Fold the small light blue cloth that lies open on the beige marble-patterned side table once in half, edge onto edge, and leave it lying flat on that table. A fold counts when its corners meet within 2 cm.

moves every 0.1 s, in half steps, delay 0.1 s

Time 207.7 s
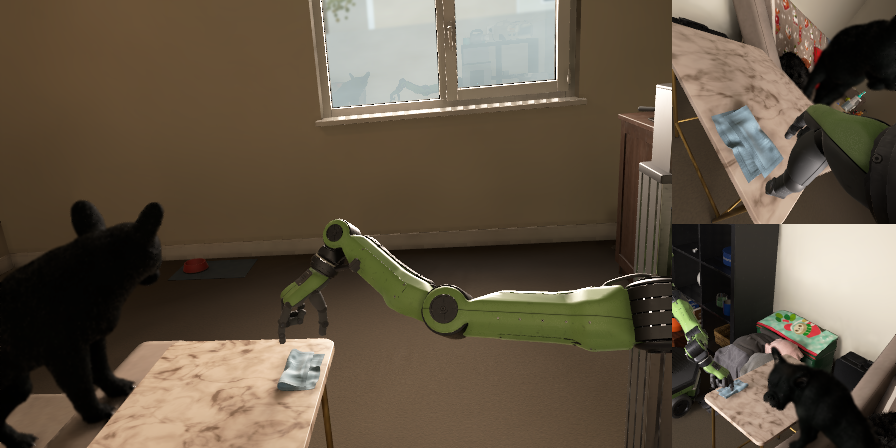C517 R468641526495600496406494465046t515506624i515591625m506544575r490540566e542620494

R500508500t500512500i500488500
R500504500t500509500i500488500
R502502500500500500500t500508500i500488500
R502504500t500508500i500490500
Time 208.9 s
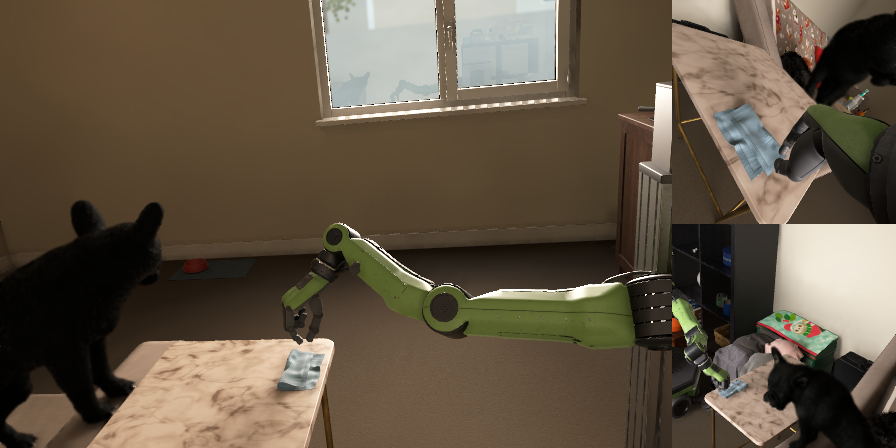C517 R469643526496600494407494465000t516536623i516557623m506544573r490540565e542620495

R500504498t499492502
R500504498498500500500
R500504500
R502504500
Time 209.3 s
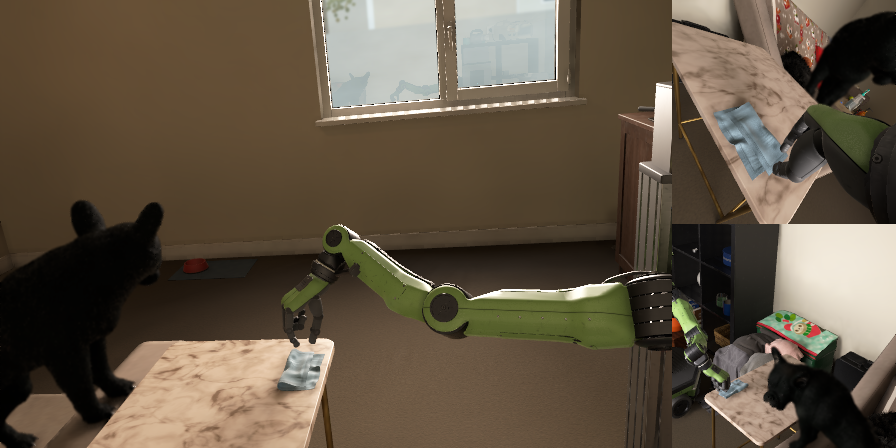C517 R469644526496600493407494465010t515529625i515564625m506544575r490540566e542620495

R502504500
R500506500
R500508500498500500500
R500510500
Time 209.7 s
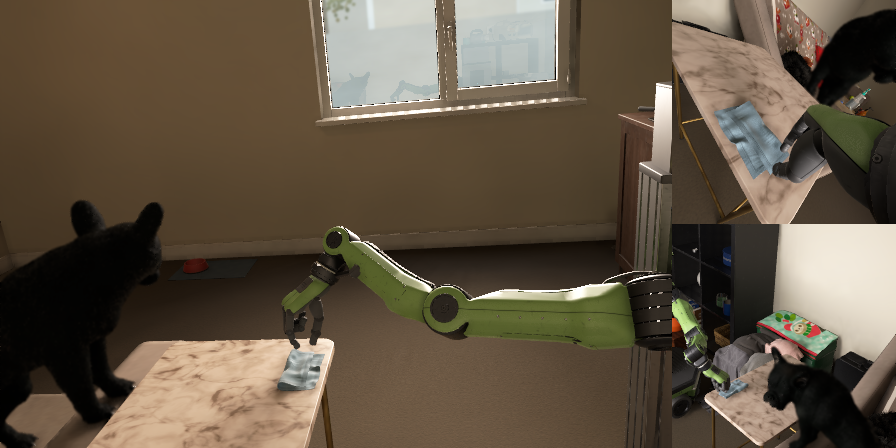C517 R469645526496600493407494465010t515529625i515564625m506544575r490540566e542621495

R500510500
R500508500
R502508500498500498500
hold
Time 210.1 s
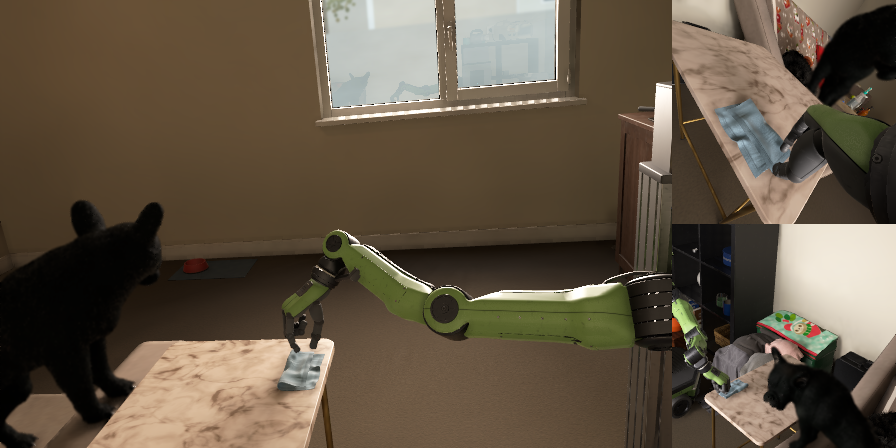C517 R468647526496600492407494465010t515529625i515564625m506544575r490540566e543621495

R500502500500500500500
hold
hold
R500500500500500502500
R500504500
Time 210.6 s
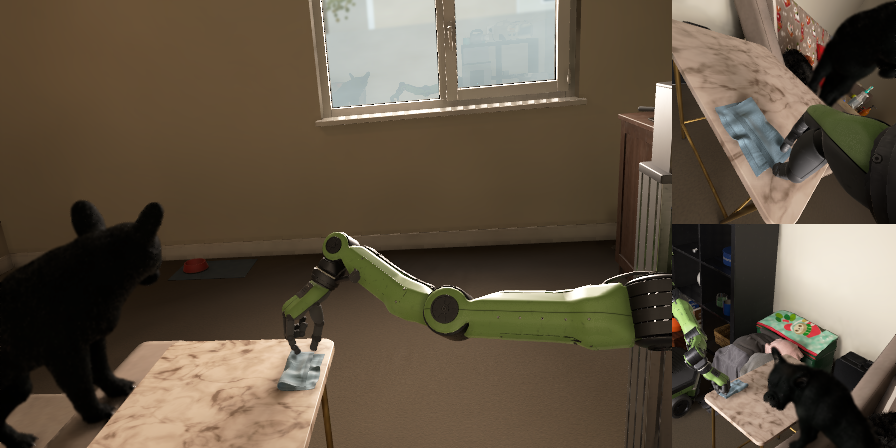C517 R469648526497600491407494465010t515529625i515564625m506544575r490540566e543621495

R500506500498500502500
R500506500498500502500
R500504500497500503500
R500506500
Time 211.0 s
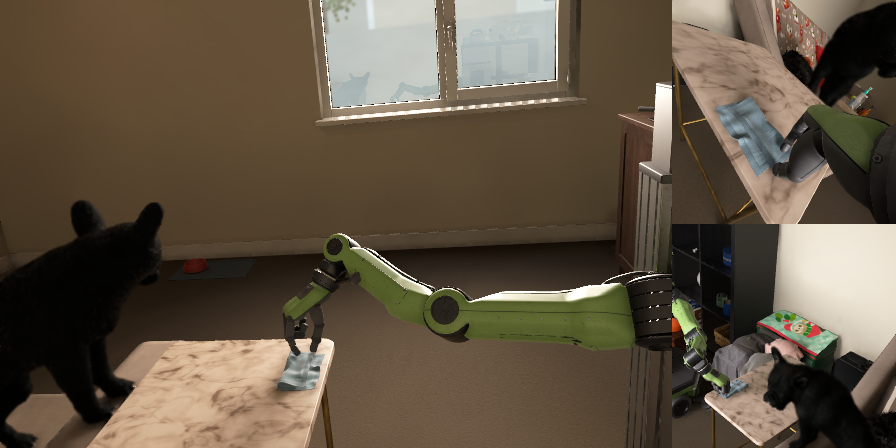C517 R468649526496599490407492465010t515529625i515564625m506544575r490540566e543622495

R498506500498500502500
hold
Rt501499500
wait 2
R500506500501500496500
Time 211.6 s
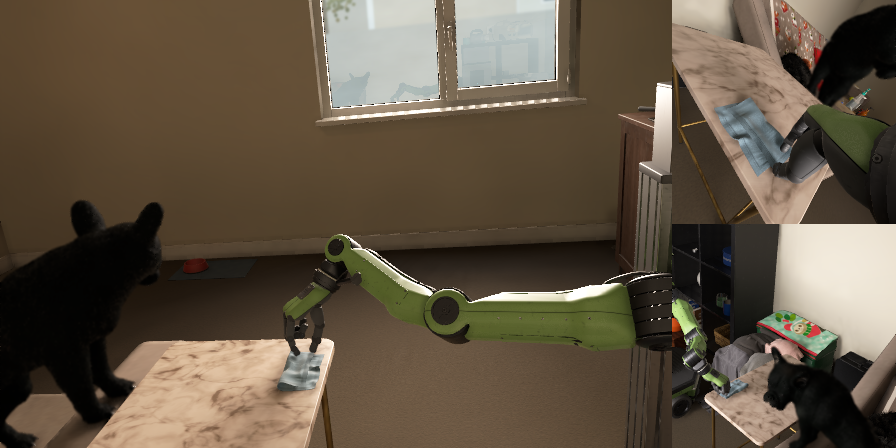C517 R468649526494599489407491465010t515529624i515564625m506544575r490540566e543623495

R498506500503500495500
R498506500503500495500
R498506500503500495500t501498500
hold
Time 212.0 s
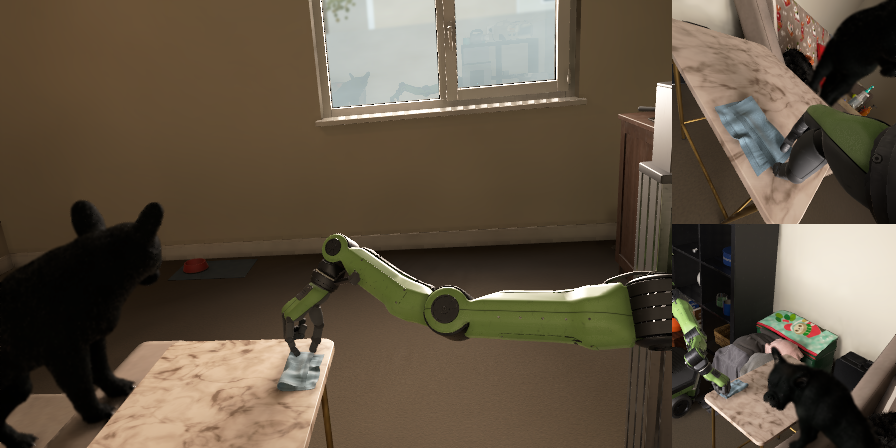C517 R468649526498600491406495465009t515530624i515564625m506544575r490540566e543622496

hold
R500504502500500500500t501498501
hold
Rt500501501i500496500
Rt500504500i501495500
Rt500504500i501495500
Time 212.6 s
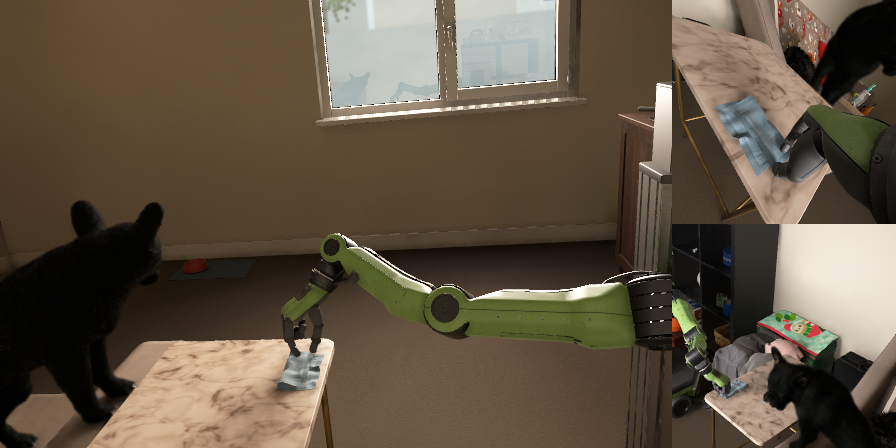C517 R468649526499600492406496465008t515530624i515563626m506544574r490540566e543621496

Rt500505500i501495500
Ri500495500
Rt499504500i500495500
Rt499504500i500495500
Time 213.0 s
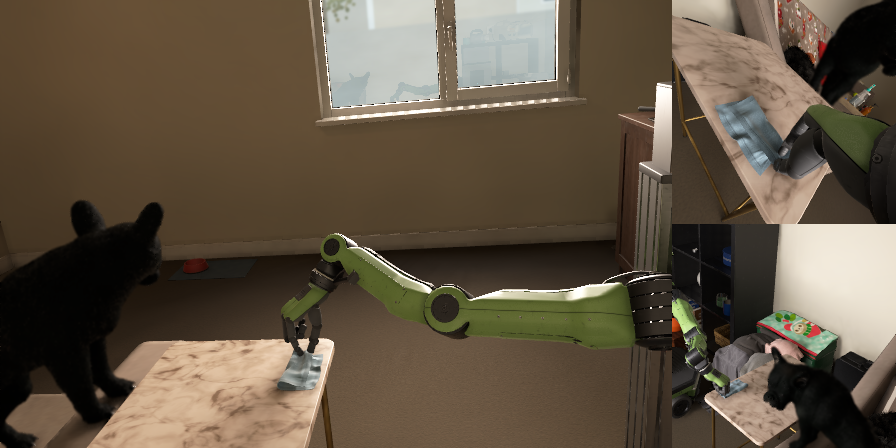C517 R468649526499600492406496465000t516535624i516556626m506544574r490540566e543621496

Rt500504500i501494499
Rt500505500i501494499
Rt500505500i501494499
Rt500507500i501494498
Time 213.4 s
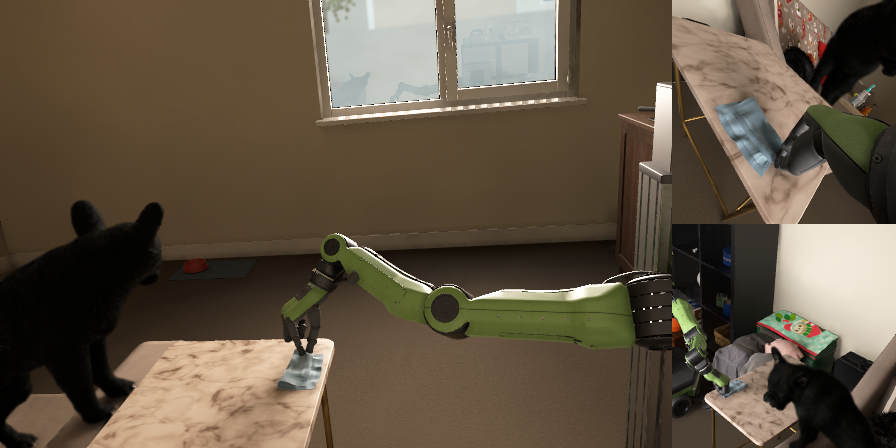C517 R468649526498600492406496465000t515538625i516554626m506544574r490540566e543621496

Rt500506498i501493498
Rt501510496i502489496m500500497r500500498
Rt501513495i502486495r500500497
Rm500500497r500500497
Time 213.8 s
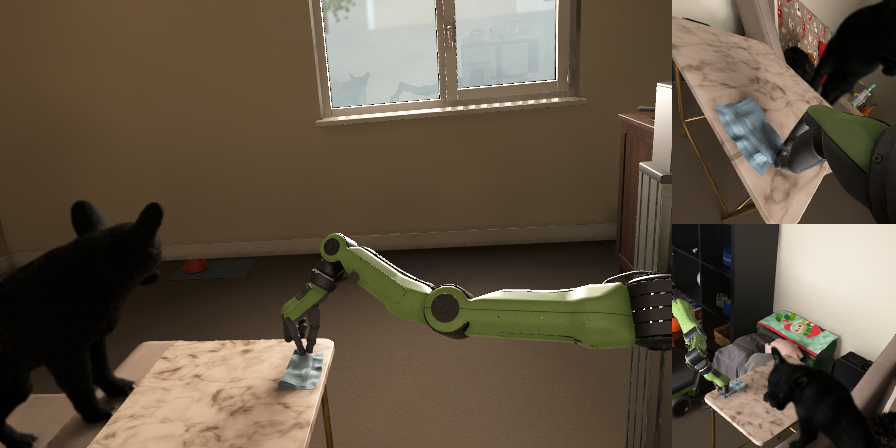C517 R468649526499600492406496465000t515539625i517553626m506544573r490541565e543621496

Rm500500497r500500497
Rm500500497r500500497
Rm500500497r500500497
Rm500500497r500501497
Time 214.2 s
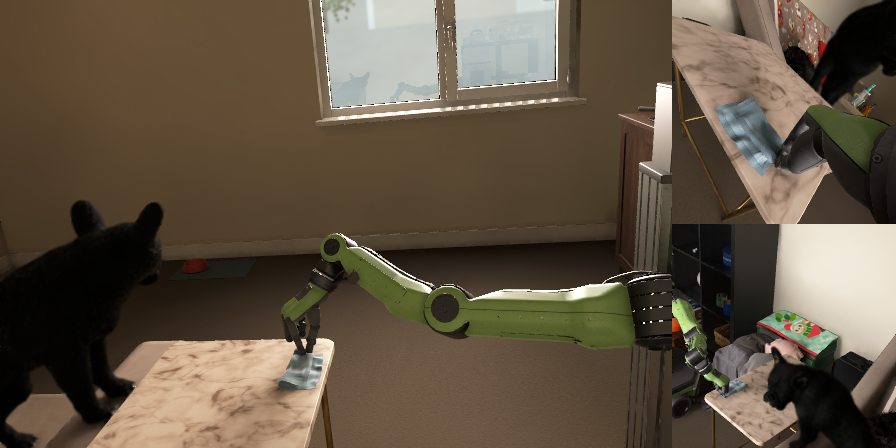C517 R468649526499600492406496465000t515539625i516553626m506544569r490541561e543621496

Rm500500497r500501497
Rm500500497r500501497
Rm500500497r500501498
hold
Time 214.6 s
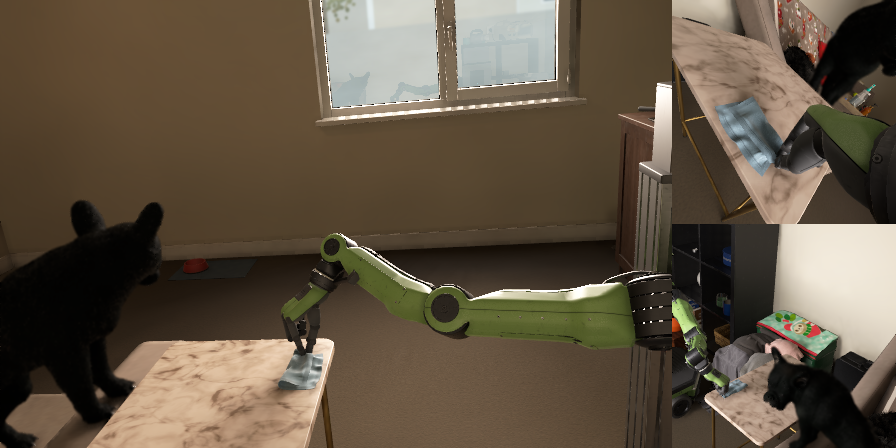C517 R468649526499600492406496465000t515539625i516553626m506544565r490542557e543621496

Rm500501498r500501499
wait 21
R500500500
R500494500
R498488500502500500500
R500484498
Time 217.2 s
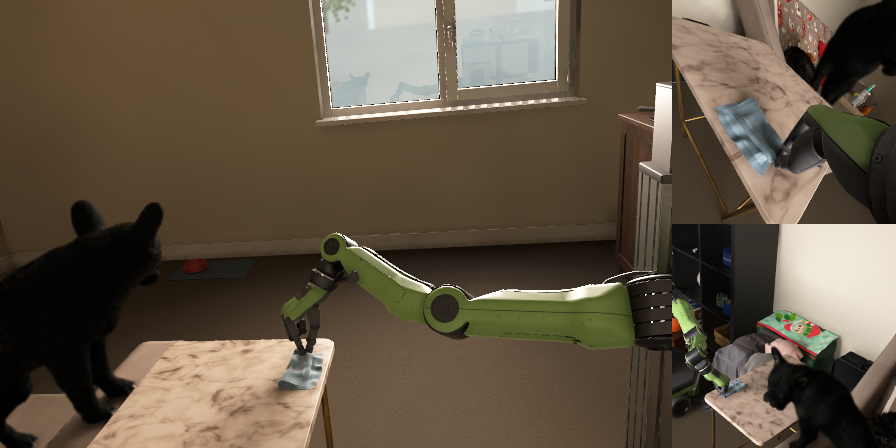C517 R468649526499600492406496465000t515539625i516553626m506545563r490543556e543621496

R500484498502500502500
R498484498502500502500
R498484498
R498484500503500503500
